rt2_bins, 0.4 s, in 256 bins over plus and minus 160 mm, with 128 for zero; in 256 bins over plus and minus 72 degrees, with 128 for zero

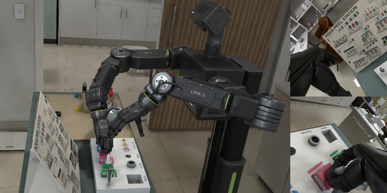R 476 114 99, 1 -2 -100, -25 97 -2, 26, tips 13 19 104, 20 58 105, 5 57 105, -8 34 52, -17 34 47. L 453 343 290, 0 0 -100, -100 0 0, 81, tips 13 10 103, 18 -89 104, 3 -90 105, -11 -90 102, -24 -88 86. Base. Camera 678 1288 836, -25 -88 -39, -97 23 11

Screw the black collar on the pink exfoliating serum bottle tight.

0 127 128 128 128 128 72 220 127 128 128 128 128 128 128 128 128 128 128 127 128 128 126 128 129 128 128 128 128 0 128 128 128 128 128 128 128 128 128 128 128 128 128 128 128 128 128 128
